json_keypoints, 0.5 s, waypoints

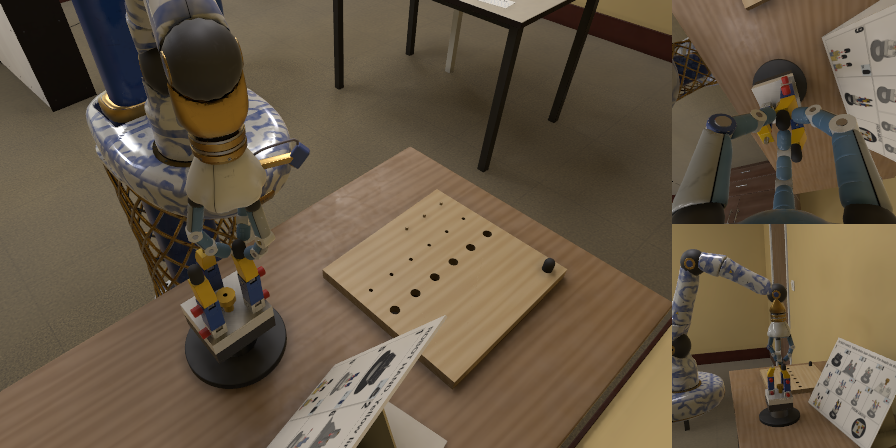R 452 -131 226, 0 -2 -100, 67 -74 2, 23, tips 0 -19 145, 17 9 145, -17 10 145. Base. Camera 873 -322 704, -54 45 -71, 66 75 -2
{"arm": {"points": [451.8, -128.5, 346.0, 438.1, -115.5, 225.6, 466.5, -147.1, 226.4], "thumb": [0.0, -19.4, 145.2], "index": [16.6, 9.3, 144.9], "middle": [-16.7, 9.8, 145.4]}, "base": [0.0, 0.0, 0.000]}

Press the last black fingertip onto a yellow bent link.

{"arm": {"points": [452.8, -128.1, 352.8, 436.1, -111.6, 232.3, 470.6, -150.1, 233.3], "thumb": [0.0, -23.4, 146.2], "index": [20.9, 12.2, 146.7], "middle": [-19.8, 11.7, 145.9]}, "base": [0.0, -0.1, 0.000]}
